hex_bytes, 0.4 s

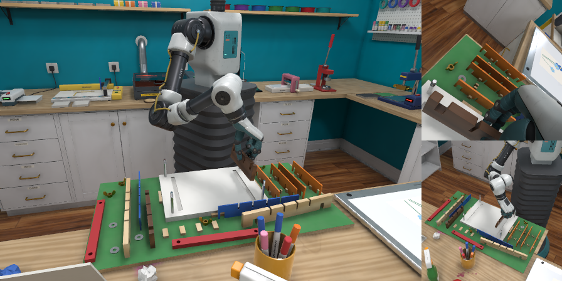R 114 389 785, -16 98 -9, 96 17 20, 7, tips 15 34 124, 24 56 126, 6 57 125, -10 43 56, -22 41 51. Base. Camera 522, 1 39 92, 100 -2 0

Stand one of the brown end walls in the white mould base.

85484EA357FF7FA7B4FFF800800800800800800800800800800800800800800800800800800
